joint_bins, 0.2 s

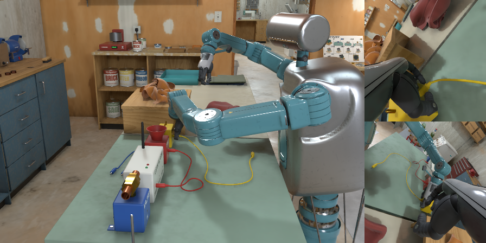R joints 121 62 -86 102 124 -76 -34, 481 -228 222, 0 0 -100, 21 98 0, 12, tips 17 27 106, 18 66 108, 6 43 74. L joints 89 12 -78 76 81 -58 -27, 575 -63 30, 17 1 -99, -9 100 0, 13, tips 18 -27 107, 18 -66 108, 7 -44 67. Torso joints 199. Camera 262 1313 570, 20 -93 -32, -98 -21 0

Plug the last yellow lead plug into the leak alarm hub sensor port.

128 128 128 128 128 128 128 34 128 128 128 128 128 128 128 128 128 133 131 125 134 130 129 134 36 127 128 128 128 128 128 128 128 131 128
